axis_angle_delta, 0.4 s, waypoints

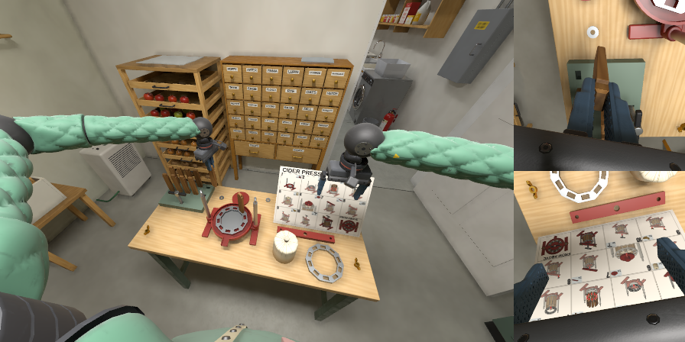R 568 -190 354, 0 0 -100, 0 100 0, 110. L 731 346 255, 0 0 -100, -96 27 0, 11. Camera 146 15 801, 73 13 -67, 17 -99 0

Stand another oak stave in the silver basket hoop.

right position: 0.0 0.0 -0.1
left position: -6.9 -10.2 7.8; rotation: 0.00 0.01 -1.00 17.9; gripper: 0.0
